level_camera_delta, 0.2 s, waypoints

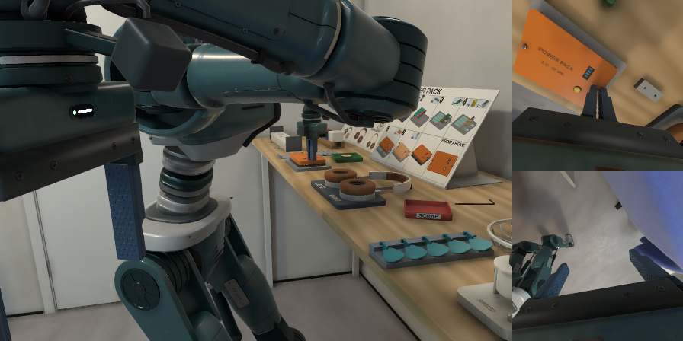R -118 125 226, 0 100 0, -28 0 -96, 110. L 181 304 1373, 0 100 0, 52 0 -85, 6. Base. Camera 1200, -1 24 97, 100 4 0

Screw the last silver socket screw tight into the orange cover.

R500500500 L500500500500523500499
